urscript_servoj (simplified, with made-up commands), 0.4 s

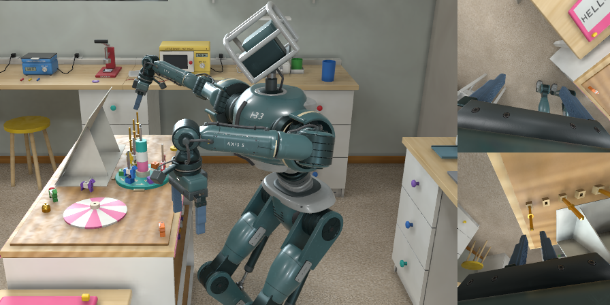R joints 112 107 -86 48 -102 87 -31, 164 -834 163, 30 -17 -94, 50 87 0, 25. L joints 121 52 -110 82 108 -98 27, 500 344 255, 0 0 -100, 0 -100 0, 110. Torso joints 303. Base. Camera 1003 1372 887, -47 -80 -38, -86 51 0
right: servoj([1.9599, 1.8719, -1.4940, 0.8379, -1.7746, 1.5218, -0.5473])
right: rq_move(196)
left: servoj([2.1140, 0.9155, -1.9230, 1.4307, 1.8777, -1.7037, 0.4777])
left: rq_move(0)
set_torso([0.303])
set_base([0.000, 0.000, 0.0000])

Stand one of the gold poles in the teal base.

right: servoj([1.9624, 1.8742, -1.5100, 0.8348, -1.7662, 1.5097, -0.5509])
set_base([0.000, 0.000, -0.0001])
